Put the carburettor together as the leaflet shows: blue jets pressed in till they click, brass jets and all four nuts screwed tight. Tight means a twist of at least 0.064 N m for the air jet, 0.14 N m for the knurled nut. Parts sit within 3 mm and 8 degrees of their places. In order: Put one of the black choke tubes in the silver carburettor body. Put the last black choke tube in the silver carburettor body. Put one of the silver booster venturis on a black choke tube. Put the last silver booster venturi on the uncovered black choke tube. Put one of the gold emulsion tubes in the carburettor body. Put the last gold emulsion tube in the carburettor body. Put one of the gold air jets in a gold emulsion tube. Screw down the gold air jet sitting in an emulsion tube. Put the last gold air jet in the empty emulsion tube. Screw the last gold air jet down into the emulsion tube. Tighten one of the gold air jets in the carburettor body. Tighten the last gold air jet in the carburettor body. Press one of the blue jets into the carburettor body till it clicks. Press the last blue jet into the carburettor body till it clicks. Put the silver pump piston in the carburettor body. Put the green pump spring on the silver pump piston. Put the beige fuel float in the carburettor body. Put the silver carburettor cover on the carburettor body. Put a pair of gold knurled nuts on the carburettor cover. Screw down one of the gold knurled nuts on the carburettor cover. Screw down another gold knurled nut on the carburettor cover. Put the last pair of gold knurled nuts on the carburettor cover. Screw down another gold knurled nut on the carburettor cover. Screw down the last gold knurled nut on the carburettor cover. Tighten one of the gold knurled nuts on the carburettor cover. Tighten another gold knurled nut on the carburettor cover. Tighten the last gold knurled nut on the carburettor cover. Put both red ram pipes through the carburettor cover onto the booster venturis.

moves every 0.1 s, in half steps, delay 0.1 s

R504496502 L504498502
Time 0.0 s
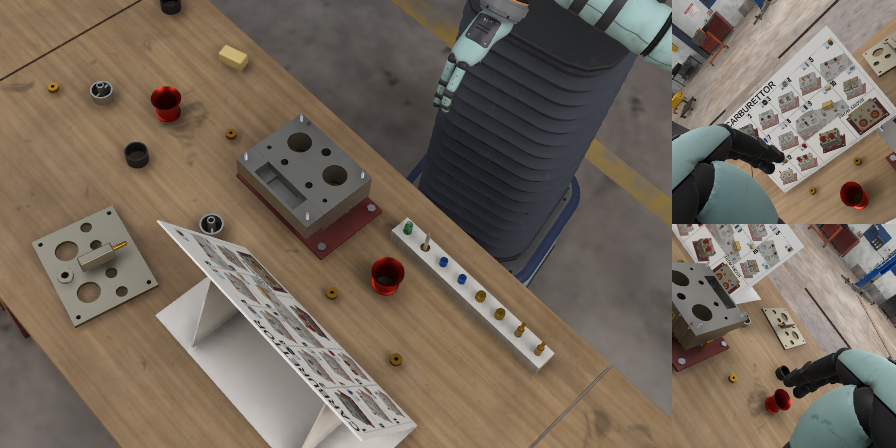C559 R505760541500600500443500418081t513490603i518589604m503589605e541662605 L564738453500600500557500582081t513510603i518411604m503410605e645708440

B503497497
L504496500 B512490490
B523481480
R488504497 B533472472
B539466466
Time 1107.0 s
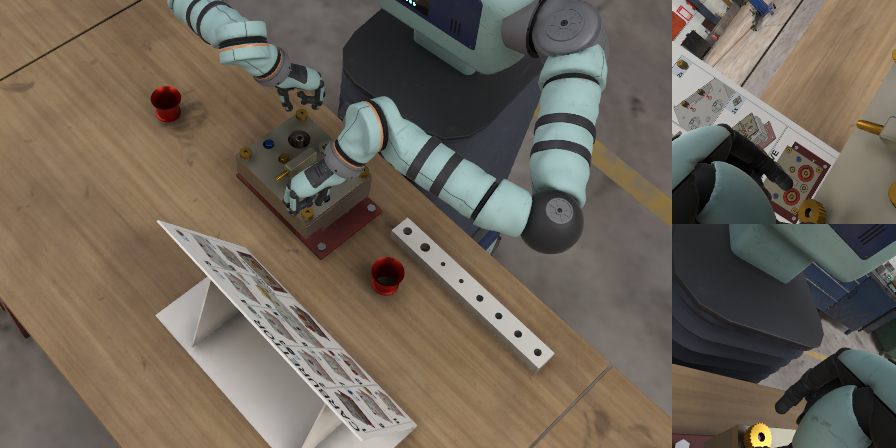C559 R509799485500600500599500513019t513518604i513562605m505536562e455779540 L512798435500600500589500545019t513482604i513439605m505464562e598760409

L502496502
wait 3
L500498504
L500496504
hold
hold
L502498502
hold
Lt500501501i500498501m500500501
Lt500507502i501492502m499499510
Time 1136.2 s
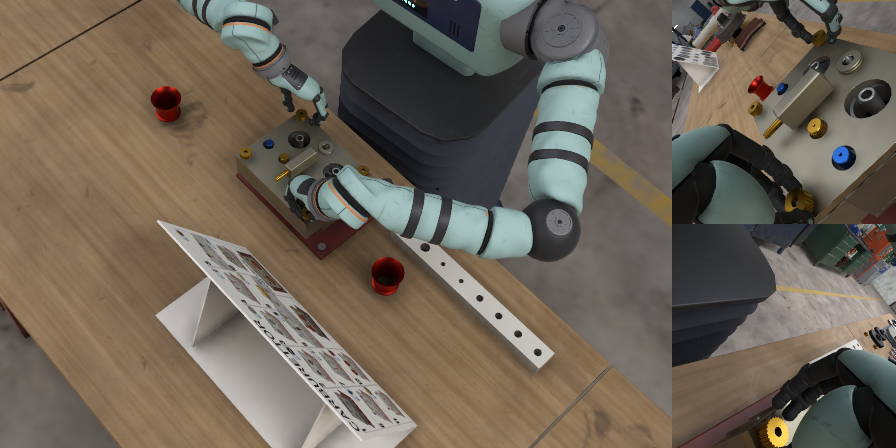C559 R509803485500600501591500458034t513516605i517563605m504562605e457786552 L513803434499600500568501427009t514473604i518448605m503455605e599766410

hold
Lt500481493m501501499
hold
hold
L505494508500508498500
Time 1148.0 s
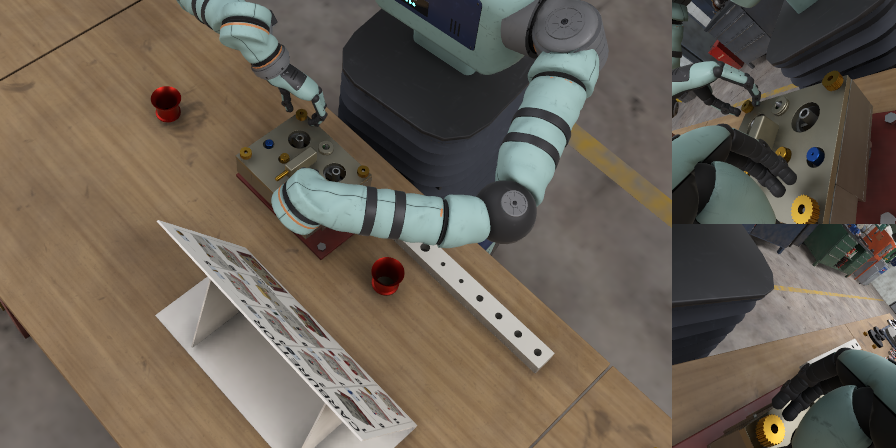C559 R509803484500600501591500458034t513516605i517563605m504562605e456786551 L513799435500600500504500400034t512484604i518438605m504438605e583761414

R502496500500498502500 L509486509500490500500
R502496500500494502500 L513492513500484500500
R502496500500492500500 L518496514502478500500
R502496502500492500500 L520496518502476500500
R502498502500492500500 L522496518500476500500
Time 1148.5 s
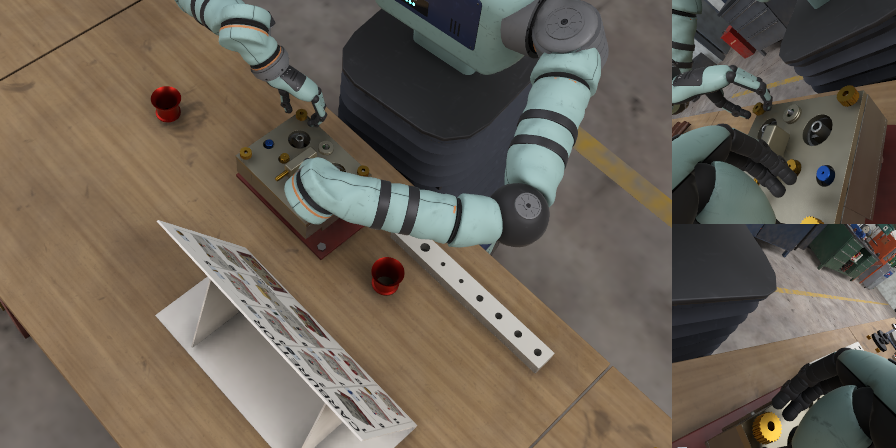C559 R509803484500600501593500462034t513516605i517563605m504562605e456785550 L516797438500600500518500402034t512484604i518438605m504438605e590762411

R502498502500492500500 L522496518500476500500
R500498500498490500500 L522496520502476500500
R502498500498490500500 L522496520502476500500
R502498502500490500500 L520498520500476500500
R502496502500490500500 L520498518500476500500
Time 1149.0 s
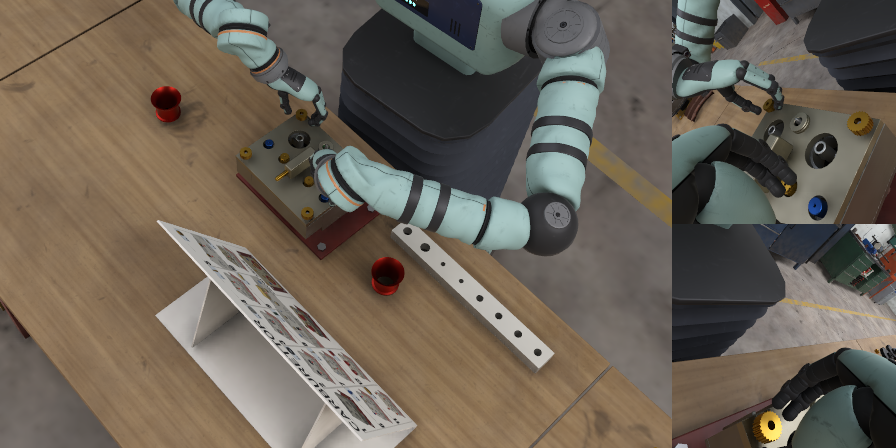C559 R509803484500600500596500471034t513516605i517563605m504562605e456785549 L522797443500600500540500408034t512484604i518438605m504438605e600763409

R502496502500490500500 L520498518500476500500
R502498502500490500500 L518498520500476500500
R500498502500490500500 L518498520502476500500
R500498502500490502500 L520498520502476500500
R500498502500490502500 L520498520500476500500
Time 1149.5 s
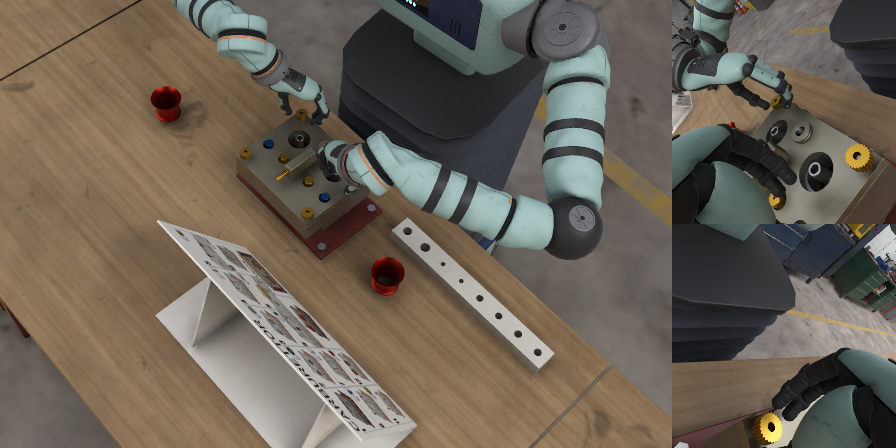C559 R509803484500600500598500480034t513516605i517563605m504562605e456784547 L527797448500600500561500420034t512484604i518438605m504438605e608762408

R502496502500490500500 L520500520500478500500
R502496502500490500500 L520500520500476500500
R500498502500490500500 L520498520500476500500
R500498502500490500500 L520496520502476500500
R500498502498490500500 L518496518502478500500
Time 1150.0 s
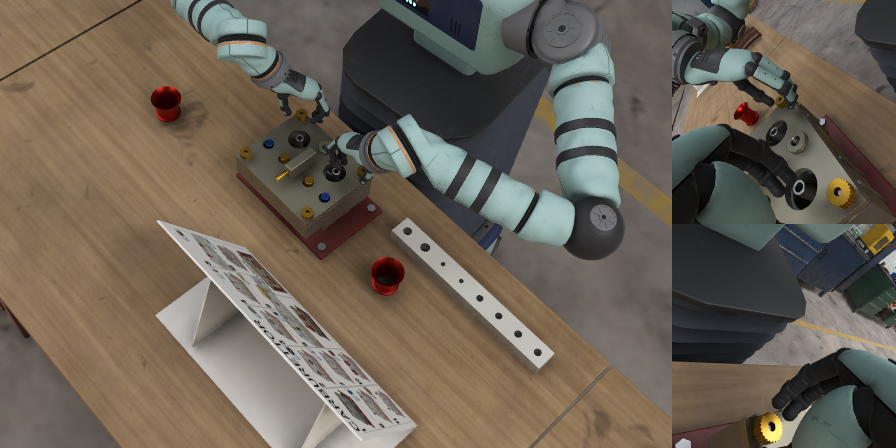C559 R509803484500600500599500490034t513516605i517563605m504562605e456783545 L532797453500600500577500436034t512484604i518438605m504438605e615761408

R502498502500490500500 L516498516500482500500
R502498502500490500500 L513500513500486500500
R500496502500490500500 L509500507500488500500
R500496504500492500500 L507504505
R500498502500494500500 L507506507500498500500
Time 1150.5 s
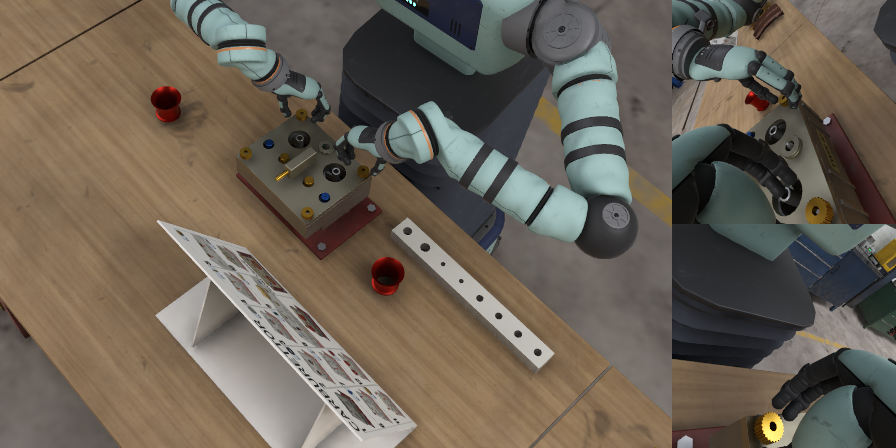C559 R509803484500600500600500499034t513516605i517563605m504562605e456782543 L535798456500600501586501449034t512484604i518438605m504438605e618760408

R500498502500494500500 L505508506500498500500
R500498502500494500500 L502510504
R500496502e503506494 L502512502
R502496502498496502500e504504496 L500512502
Re502500496 L500508502
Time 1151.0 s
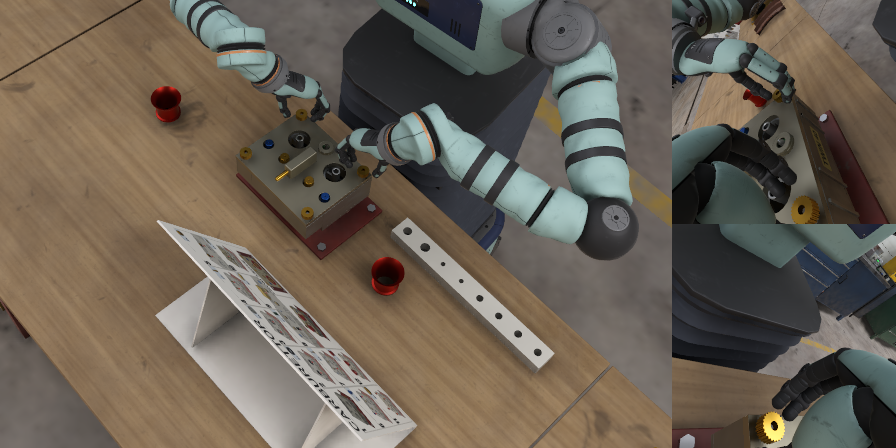C559 R509803484500600500600500504034t513516605i517563605m504562605e456783542 L536801456500600501586501450034t512484604i518438605m504438605e619763408

R502496502500498500500 L500504502
L500502502
R500498502
hold
hold
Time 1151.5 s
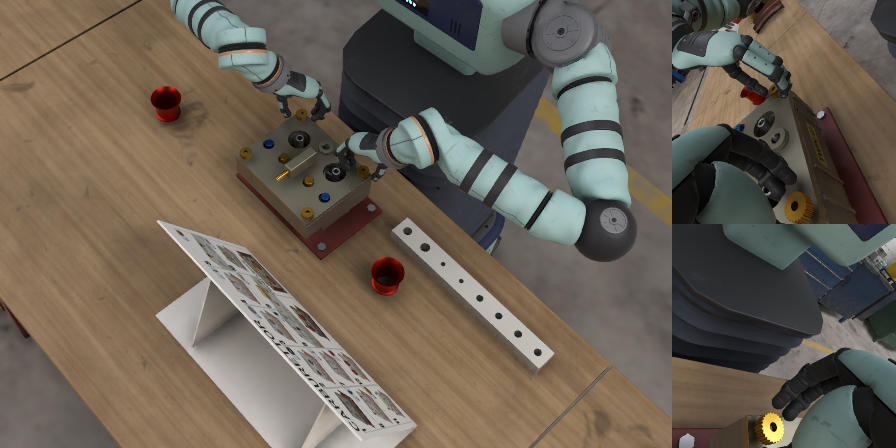C559 R509803484500600500600500506034t513516605i517563605m504562605e456782542 L536803456500600501586501450034t512484604i518438605m504438605e619763409

L500500502t500497500i500502500m500502500
Lt500495500i500504500m500504500
L502500500m500504500
Lt500495500i500504500m500504500
Lt500496500i500504500m500504500
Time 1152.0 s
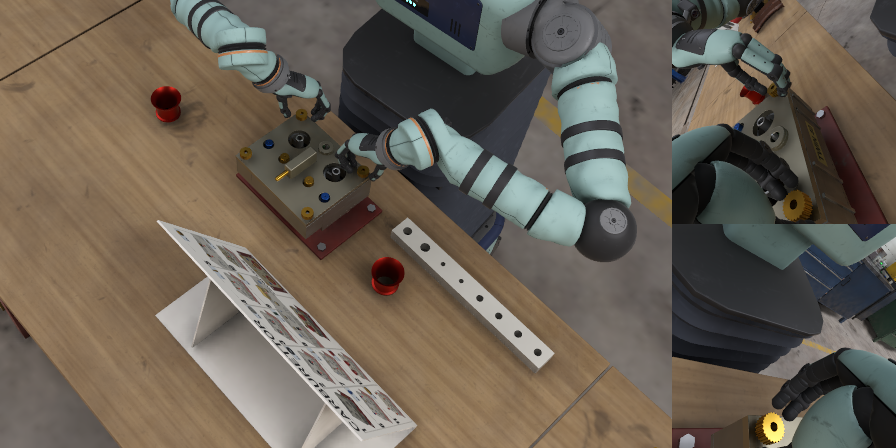C559 R509803484500600500600500506034t513516605i517563605m504562605e456782542 L536803456500600501586501450025t512479604i518442605m504442605e619764409

Lt500496500i500504500m500504500
Lt500496500i500504500m500504500
Lt500496500i500504500m500504500
Lt500501500i500504500m500504500
Li500504500m500504500
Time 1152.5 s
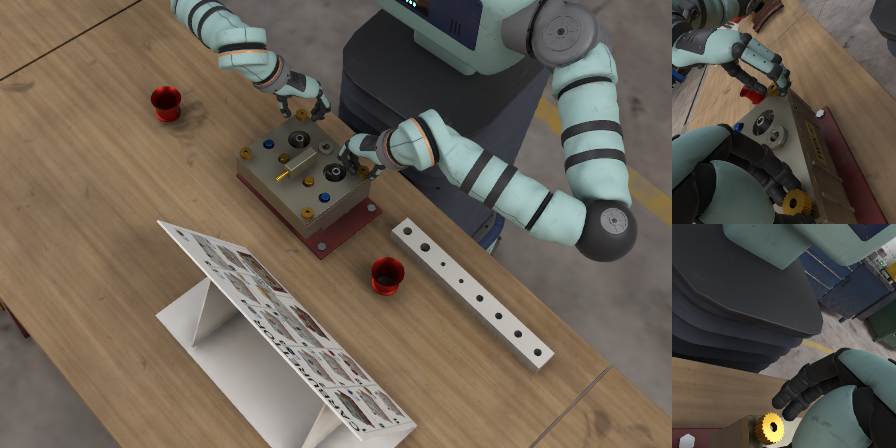C559 R509803484500600500600500506034t513516605i517563605m504562605e456782542 L536803456500600501586501450016t512476605i518447605m504448605e619764409

Li500499500m500504500
Lt500497500i500501500m499500500
Lt501486497i499507498m500503499
Lt502478492i499513495m500505497
Lt502483494i499510496
Lt502482493i499512495m500506497
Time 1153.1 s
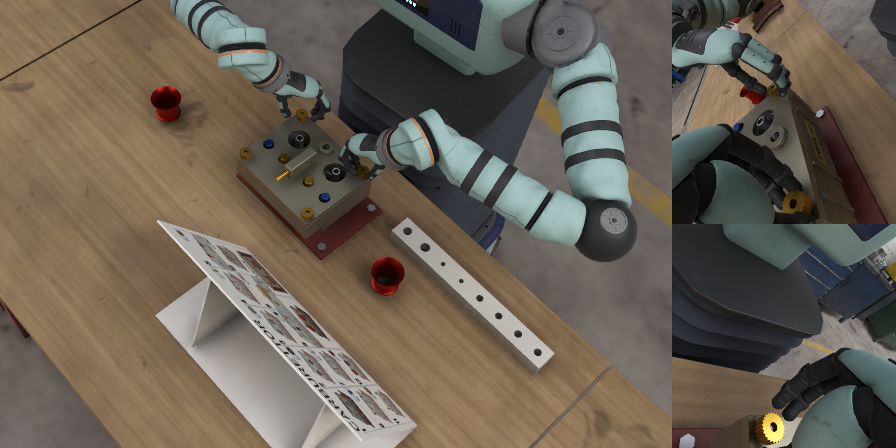C559 R509803484500600500600500506034t513516605i517563605m504562605e456782542 L536803456500600501586501450012t513474604i518449605m503450605e619764409

Lt501481493i499513495
hold
L500496502500502500500t502477491i500515494m501506497
L498496502500508500500t502474489i499517493m501507497
L498496500500514500500i499517493
Lt502472488i499518493m501508497
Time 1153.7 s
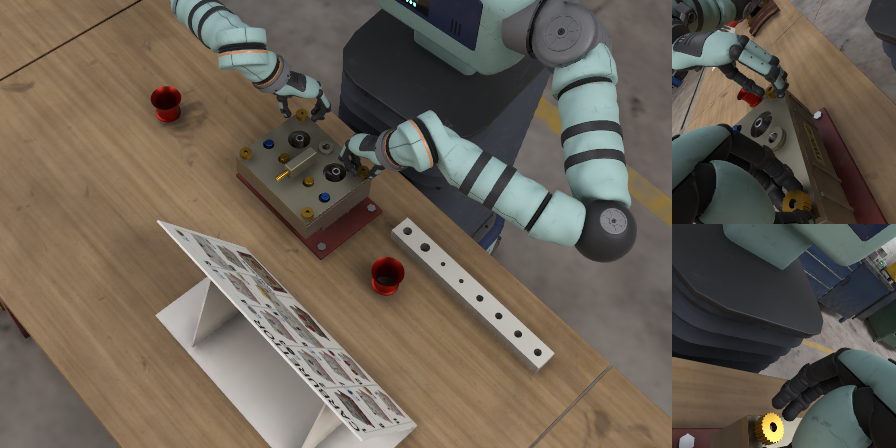C559 R509803484500600500600500506034t513516605i517563605m504562605e456782542 L536803456500600501583501445011t514474604i517449605m503451604e618764409

Li500519492
hold
hold
L500494504498510500500
L500494504498516500500t500472487i496517492
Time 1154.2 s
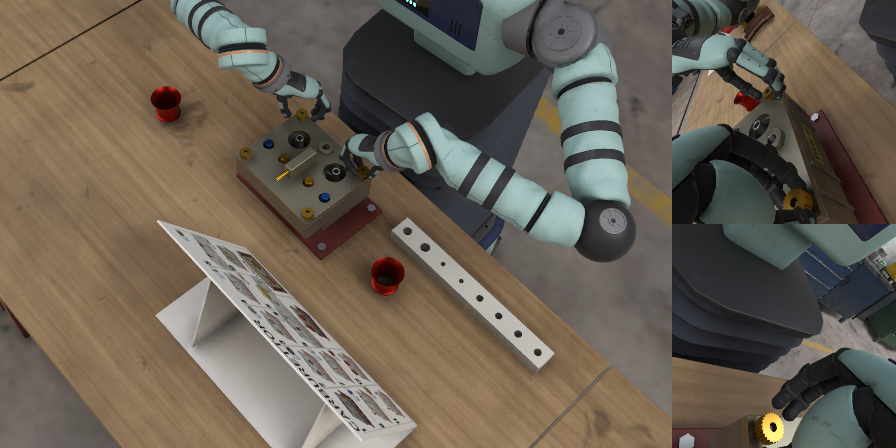C559 R509803484500600500600500506034t513516605i517563605m504562605e456782542 L536803456500600500581500442010t515474604i521450605m504452605e618764409

L500496504500510500500
hold
L498494504500502500500t502472487i492510495
hold
hold
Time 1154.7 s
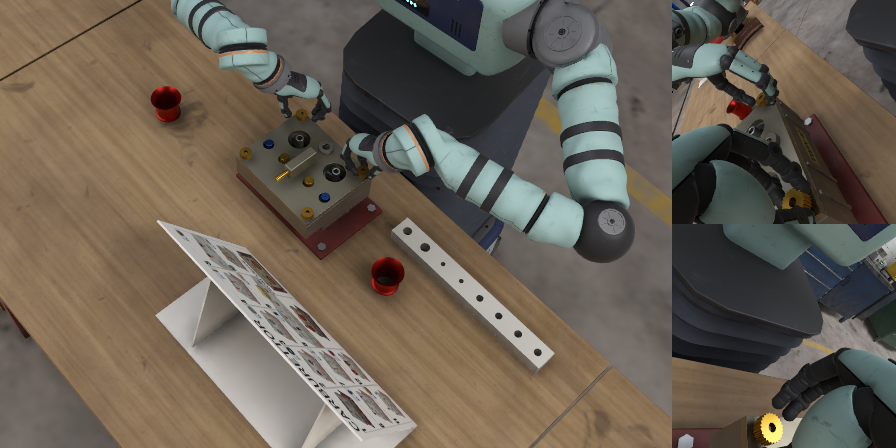C559 R509803484499600500600501506034t513516605i517563605m504562605e456782542 L536803456500600501578501438009t515472604i521453604m504449606e618764409

L496494498500508500500i496514494m500510495
L495494494500514500500t501474488i498514493
hold
hold
hold
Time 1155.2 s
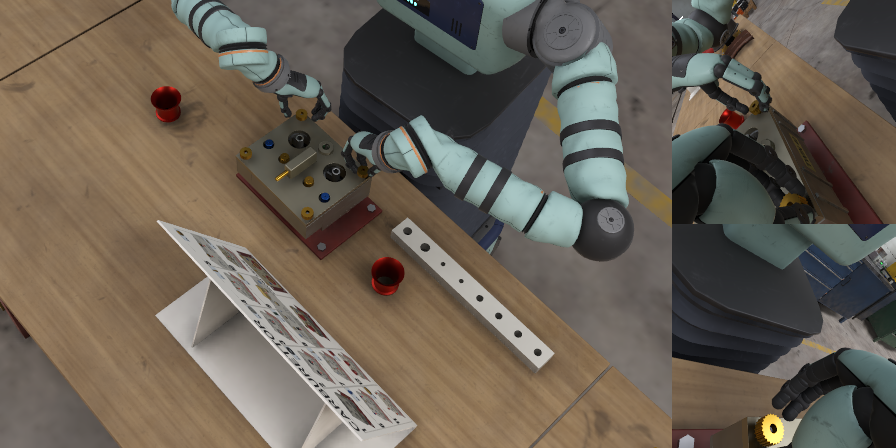C559 R509803484500600500600501506034t513516605i517563605m504562605e456782542 L537803457500600501574501432007t516471604i520453604m502449605e617764409

Lt499475489i497513494
L494494497498502500500
L496494496498508500500
L496494496500512502500
L494494497500508502500t498476488i498515493m502511494
hold
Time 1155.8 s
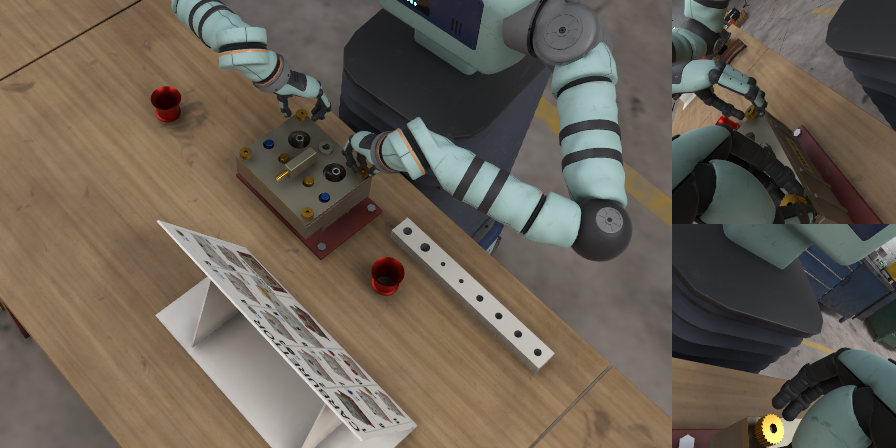C559 R509803484499600500600501506034t513516605i517563605m504562605e456782542 L537803457500600501569501427008t516471604i517452604m503449605e617764409

hold
Lt501474488m501510495
L498498500500500500500
hold
Li502516493m500512495
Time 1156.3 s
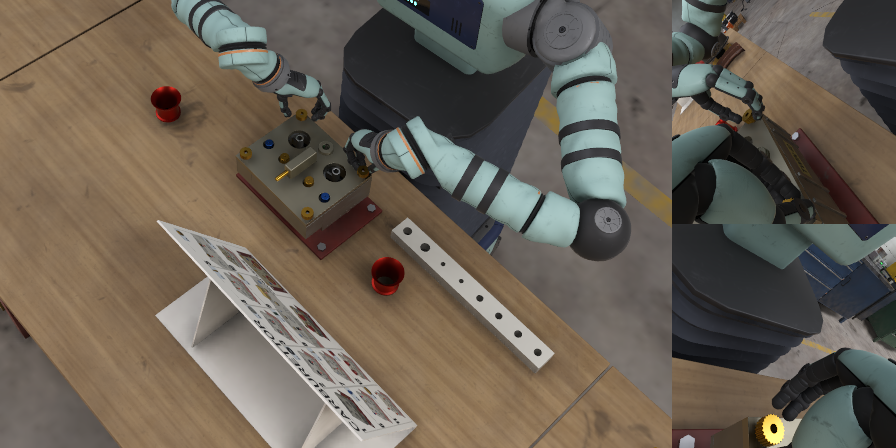C559 R509803484500600500600500505034t513516605i517563605m504562605e456782542 L536803458500600502568501427000t519457599i514455603m504451604e616765409

Lt497489494i502513494m500509497
Lm500509497
Lt495487493m500510496
Li494512495
L502498500500500500500
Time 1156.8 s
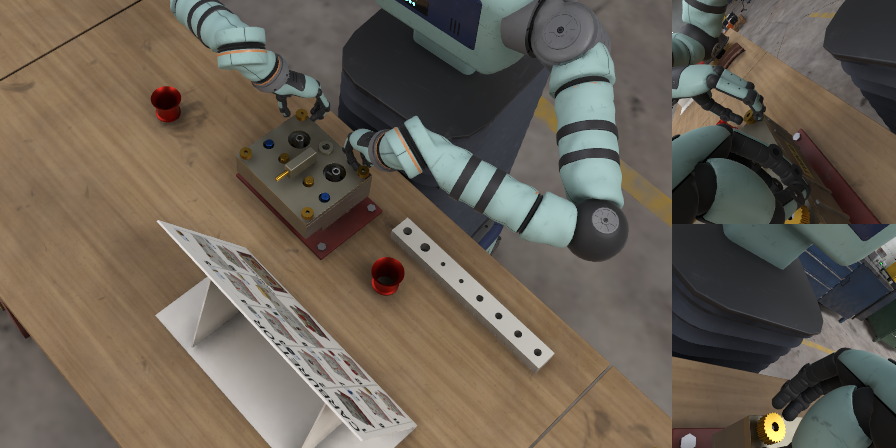C559 R509803484500600500600500505034t513516605i517563605m504562605e456782542 L536803458500600502568501427000t521458599i523456604m504452605e616764409

Lt496486493i494513494m500511495
Li496515493
hold
Lt497487493i499514493m502509496
Lt495498498i500505497m502502498
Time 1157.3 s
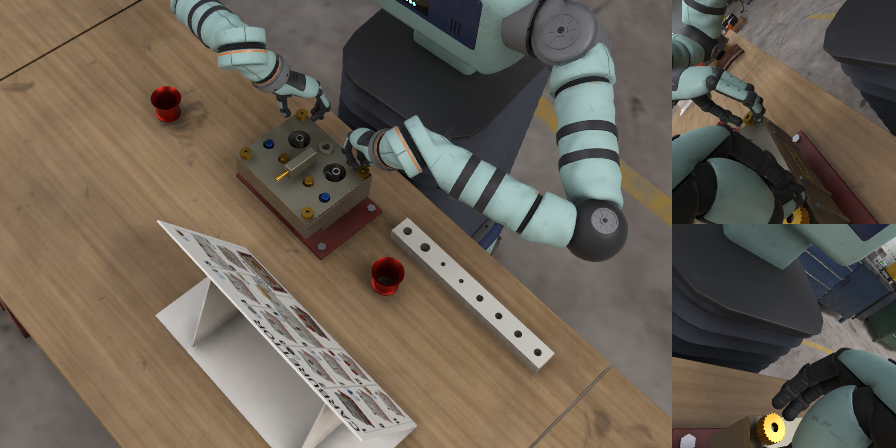C559 R509803484500600500600500506034t513516605i517563605m504562605e456782542 L536803458500600502568502427000t520457600i516456604m502454605e616764409

Lt494516503i501490500m501491500
Lt493526504i502484501m500485500
Lt492529505i501483502m500485501
Lt491532505
Lt490529502
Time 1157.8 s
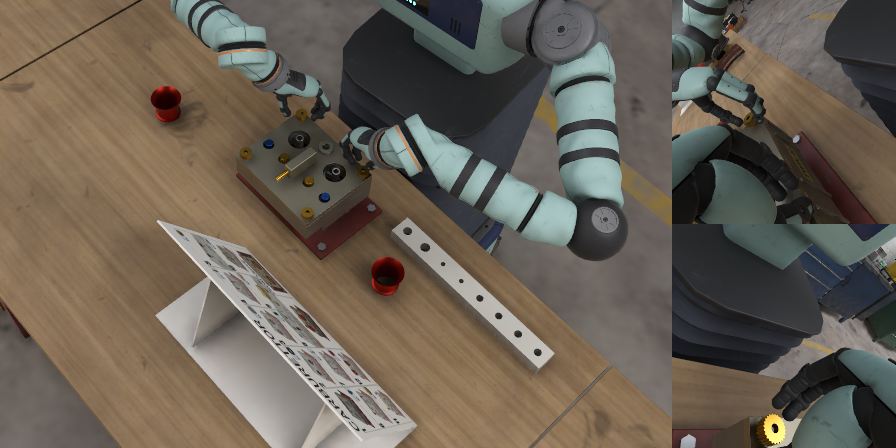C559 R509803484500600500600500506034t513516605i517563605m504562605e456782542 L536802459500600502568502427019t518470602i518439606m503439605e616764409

Lt490529501m500499500
hold
Lt500497501
Lt503489501
Lt504488501
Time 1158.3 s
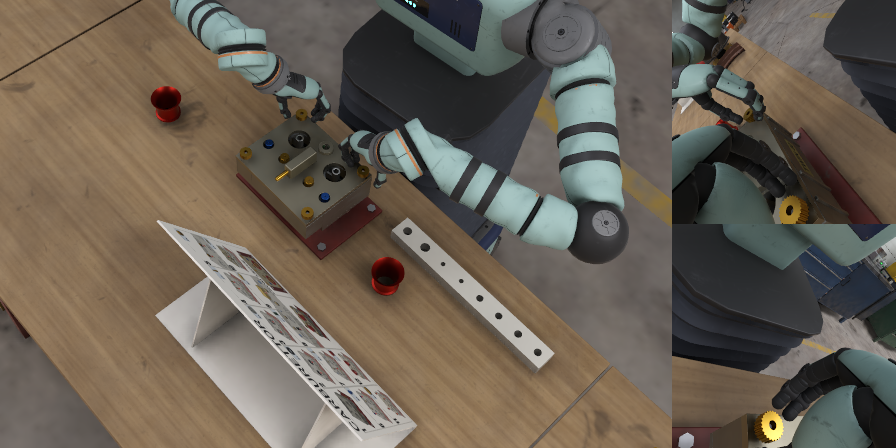C559 R509803484500600500600500506034t513516605i517563605m504562605e456782542 L536803457500600502568501427041t510491604i518438606m503438605e616764409

Lt503492500
hold
hold
hold
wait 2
L499494492498498500500
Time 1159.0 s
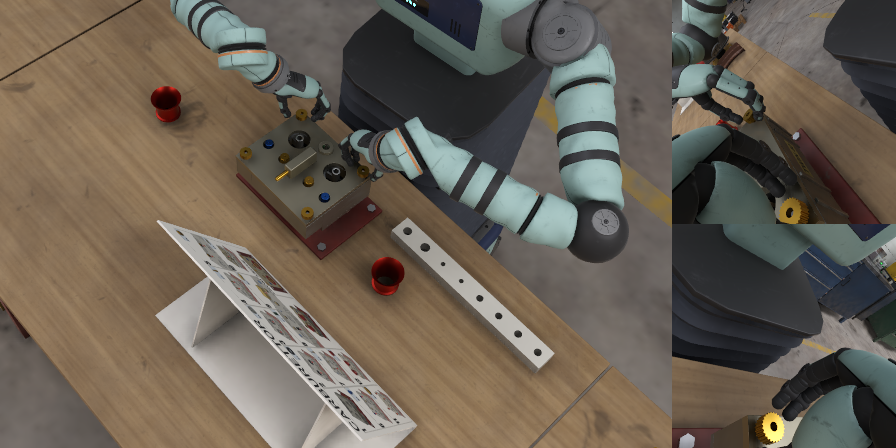C559 R509803484500600500600500506034t513516605i517563605m504562605e456782542 L536803458500600502568501427034t513484604i518438606m503438605e616764409

L496492484
L497494488498498500500
L500496496
L502498500500498500500
L502498500500498500500
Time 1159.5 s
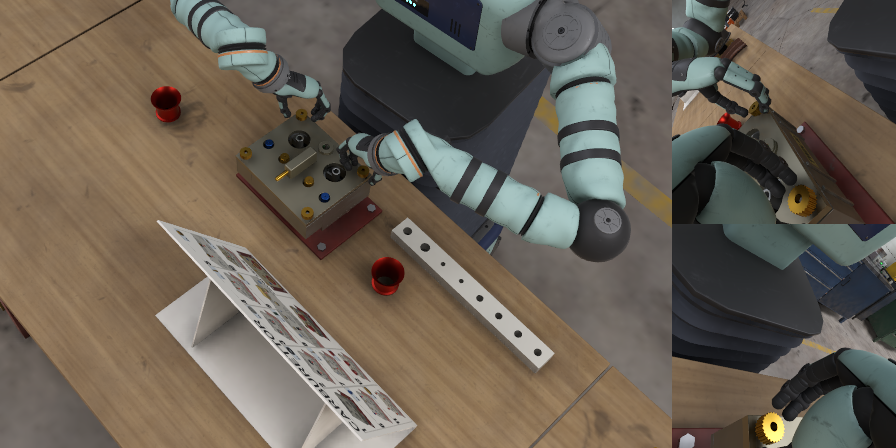C559 R509803484500600500600500506034t513516605i517563605m504562605e456782542 L535802455500600501569501428033t513484604i518438606m503438605e616763408

L502498502498498500500
L500496502498496500500
hold
L500498502500498500500
L500498502500498500500
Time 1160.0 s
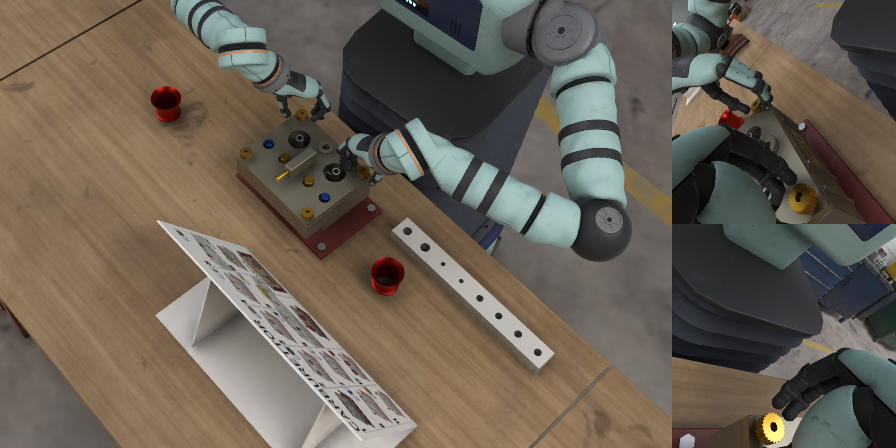C559 R509803484500600500600500506034t513516605i517563605m504562605e456782542 L535802455500600500571500430033t513484604i518438606m503438605e617763408

L502498502500496500500
hold
L500498502500498500500
L500496502500498500500
L500496502500498500500
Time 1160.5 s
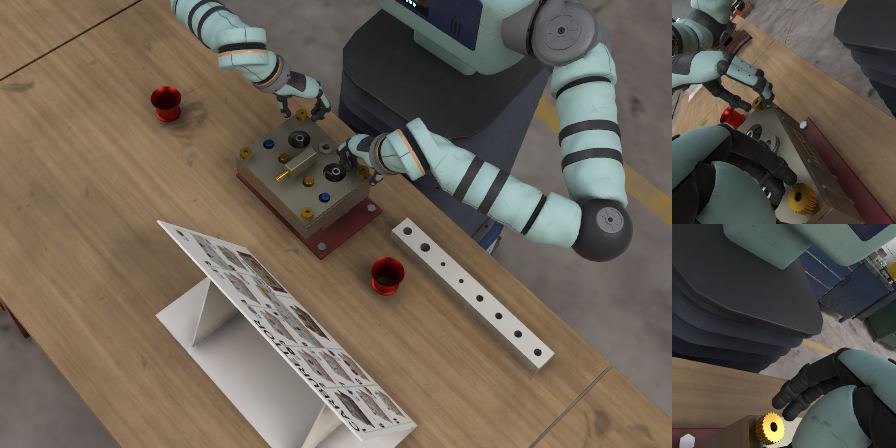C559 R509803484500600500600500506034t513516605i517563605m504562605e456782542 L535802455500600500573500432033t513484604i518438606m503438605e617763408

L500498502500496500500
L500498502
L500498502500498500500
L500498500498498500500
L502498500498498500500
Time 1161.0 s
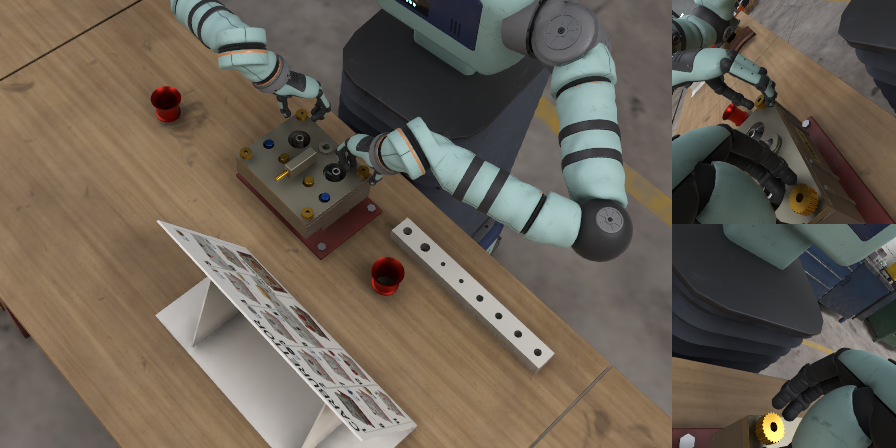C559 R509803484500600500600500506034t513516605i517563605m504562605e456782542 L535802455500600500575500434033t513484604i518438606m503438605e617763408

L502496502500496500500
L500496502
L500498502500498500500
L502498502500498500500
L502498502500498500500
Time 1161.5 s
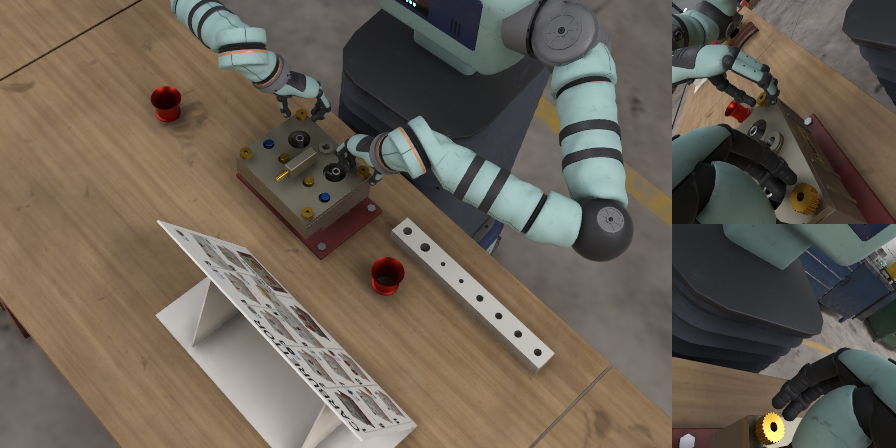C559 R509803484500600500600500506034t513516605i517563605m504562605e456782542 L535802455500600500576500435033t513484604i518438606m503438605e617763408

L500496502498496502500
L500496502
L502496502500498500500
hold
L502498502500498500500
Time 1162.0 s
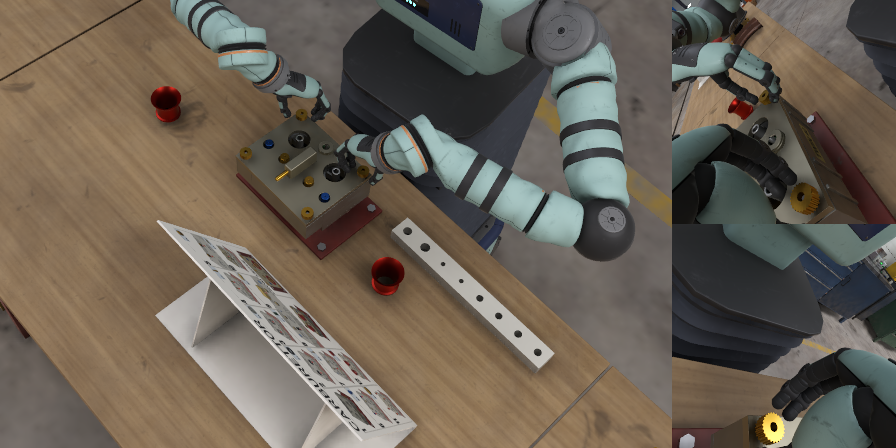C559 R509803484500600500600500506034t513516605i517563605m504562605e456782542 L535802455500600500578500437033t513484604i518438606m503438605e618763408

L502498502500496500500
hold
L500496502500498500500
L500496502500498500500
L502498502498496500500
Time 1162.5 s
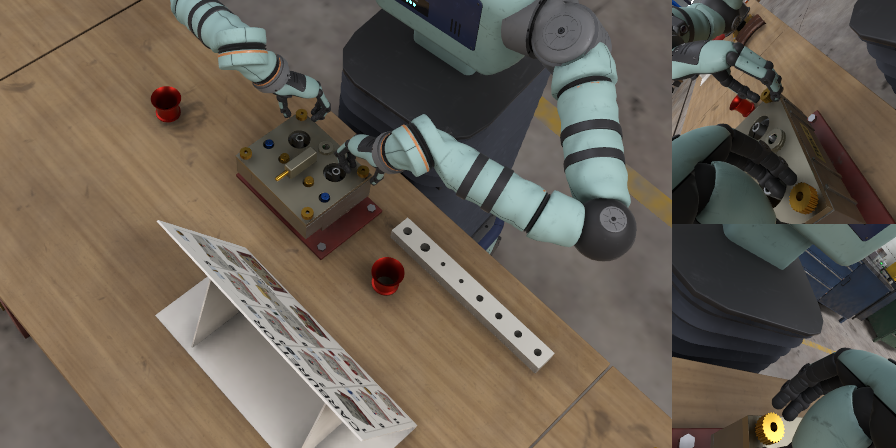C559 R509803484500600500600500506034t513516605i517563605m504562605e456782542 L535802455500600500579500439033t513484604i518438606m503438605e618762408

hold
L502496502500498500500
L500496502500498500500
L500498502500498500500
L500498502500498500500
